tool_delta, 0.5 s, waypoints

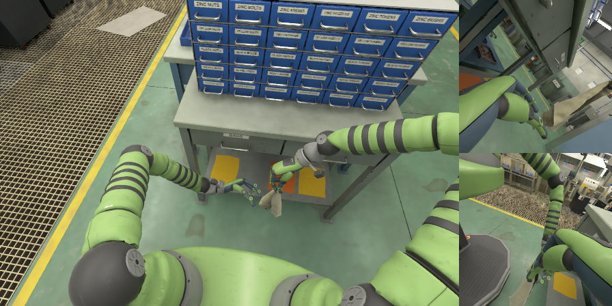R 182 768 367, -4 97 -24, -99 0 15, 0, tips 16 33 146, 14 46 146, 7 36 68. L 114 955 409, 75 8 -65, -65 0 -76, 19, tips 16 -17 147, 15 -66 144, 6 -36 77. Camera 1538, 0 82 57, 100 0 0

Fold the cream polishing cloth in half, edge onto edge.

R503500487500500500501t499509499i502487495m500500498 L513500499500500500499t499500500i500500499m500500501
